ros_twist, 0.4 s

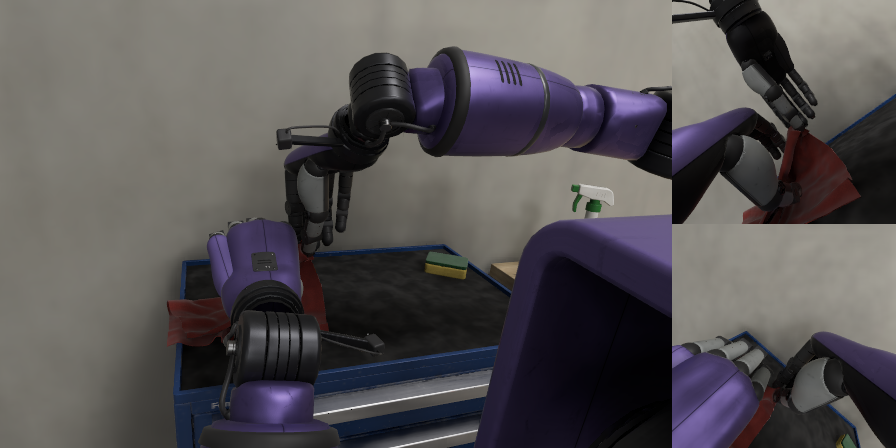R 765 359 133, 14 1 -99, 98 14 14, 0, tips 25 71 218, 38 93 221, 8 85 218, -22 88 213, -48 92 191. L 747 435 64, 76 -2 -65, -64 2 -76, 71, tips 26 -33 217, 37 -130 219, 7 -130 219, -22 -132 213, -48 -135 191. Camera 12 541 431, 90 -29 -32, -29 -96 5

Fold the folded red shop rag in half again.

right_twist: {linear: {x: 0.000, y: 0.000, z: 0.000}, angular: {x: 0.00, y: 0.00, z: 0.00}}
right_gripper: {position: 0.000}
right_thumb: {thumb_x: 0.000, thumb_y: 0.000, thumb_z: 0.000}
right_index: {index_x: 0.000, index_y: 0.000, index_z: 0.000}
right_middle: {middle_x: 0.000, middle_y: 0.000, middle_z: 0.000}
right_ring: {ring_x: 0.000, ring_y: 0.000, ring_z: 0.000}
right_little: {little_x: 0.000, little_y: 0.000, little_z: 0.000}
left_twist: {linear: {x: 0.049, y: 0.044, z: 0.000}, angular: {x: -0.01, y: 0.01, z: -0.05}}
left_gripper: {position: 0.071}
left_thumb: {thumb_x: 0.000, thumb_y: 0.000, thumb_z: 0.000}
left_index: {index_x: 0.000, index_y: 0.000, index_z: 0.000}
left_middle: {middle_x: 0.000, middle_y: 0.000, middle_z: 0.000}
left_ring: {ring_x: 0.000, ring_y: 0.000, ring_z: 0.000}
left_little: {little_x: 0.000, little_y: 0.000, little_z: 0.000}
